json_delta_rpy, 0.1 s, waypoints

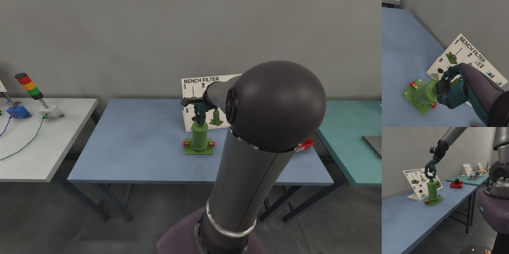R 476 -178 219, 0 0 -100, 97 -25 -1, 41, tips 15 18 124, 25 74 125, 5 74 125, -10 42 57, -22 42 51. Base. Camera 12 116 742, 60 -32 -73, -47 -88 0

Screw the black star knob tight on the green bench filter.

{"arm": {"position": {"x": -0.1, "y": 0.2, "z": 0.0}, "rotation": {"roll": -0.2, "pitch": -0.1, "yaw": -26.1}, "grip": 0.27, "thumb": {"thumb_x": 3.9, "thumb_y": 37.6, "thumb_z": -12.2}, "index": {"index_x": -3.0, "index_y": -20.5, "index_z": -5.2}, "middle": {"middle_x": 0.0, "middle_y": -18.4, "middle_z": -6.1}, "ring": {"ring_x": -0.5, "ring_y": 0.5, "ring_z": -0.5}, "little": {"little_x": 0.4, "little_y": -0.3, "little_z": 0.6}}, "base": {"forward": 0.3, "left": -0.9, "turn_left": 0.0}}
